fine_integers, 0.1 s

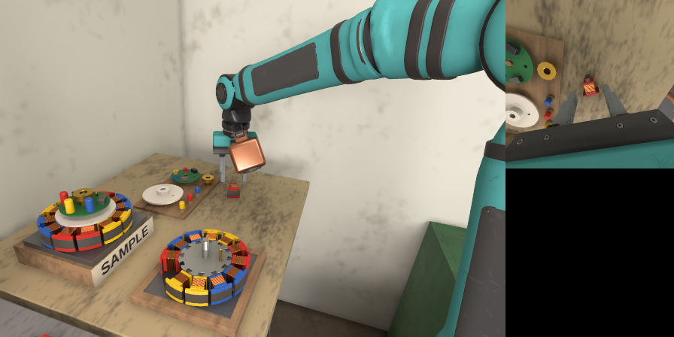R 635 -205 57, 0 0 -100, -74 -68 0, 47. Base. Camera 215 364 408, 49 -77 -42, -83 -56 6
63492,-20484,5666,-28754,12632,-27,4746,0,0,0

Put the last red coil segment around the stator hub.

63477,-20567,5288,-28724,12695,-18,4745,9,-15,0
